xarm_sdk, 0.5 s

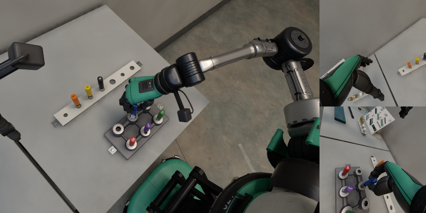R 461 -45 137, 1 2 -100, 68 73 2, 9, tips 15 36 124, 23 59 124, 6 61 125, -10 43 56, -22 41 51. L 587 201 316, 0 0 -100, -100 0 0, 96, tips 15 12 123, 21 -106 124, 4 -106 125, -13 -107 122, -28 -104 102. Camera 344 137 664, 12 -41 -90, -73 -65 20
right.set_servo_cartesian([461.2, -44.7, 137.2, 178.7, -0.4, 137.1])
right.set_gripper_position(78)
right.move_thumb(15.0, 36.2, 123.7)
right.move_index(23.1, 58.9, 124.0)
right.move_middle(6.5, 61.2, 125.1)
right.move_ring(-10.2, 42.6, 55.7)
right.move_little(-21.9, 41.5, 50.8)
left.set_servo_cartesian([586.6, 201.1, 315.9, 180.0, 0.0, -90.0])
left.set_gripper_position(850)
left.move_thumb(15.0, 12.0, 123.1)
left.move_index(21.1, -105.7, 124.2)
left.move_middle(4.0, -106.2, 125.3)
left.move_ring(-12.6, -106.9, 121.5)
left.move_little(-28.1, -104.4, 102.2)

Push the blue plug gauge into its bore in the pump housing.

right.set_servo_cartesian([461.1, -45.6, 136.4, 178.7, -0.2, 136.8])
right.set_gripper_position(3)
right.move_thumb(16.1, 54.6, 116.5)
right.move_index(21.8, 50.3, 121.6)
right.move_middle(6.0, 48.4, 119.4)
right.move_ring(-10.3, 42.9, 55.4)
right.move_little(-21.2, 40.7, 51.4)
left.set_servo_cartesian([586.6, 201.0, 315.9, 180.0, 0.0, -90.0])
